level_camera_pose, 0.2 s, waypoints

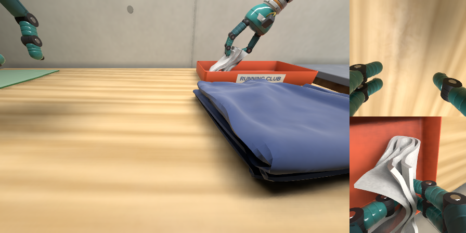R 208 56 538, -53 82 21, -84 -55 2, 4, tips 0 -13 145, 12 7 148, -12 8 148. L -244 22 218, 8 100 -5, -10 6 99, 62, tips 0 40 146, 12 -39 147, -12 -39 147. Base. Head 0 32. Camera 154, 0 53 85, 100 0 0
R552514385447582521416445502004t500500500i500500500m500500500 L439505304508600495490506599062t500500500i500500500m500500500 B500500500 E500500

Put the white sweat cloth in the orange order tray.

R553515385444580521418442502000t500518492i500484492m500483492 Lm500499500
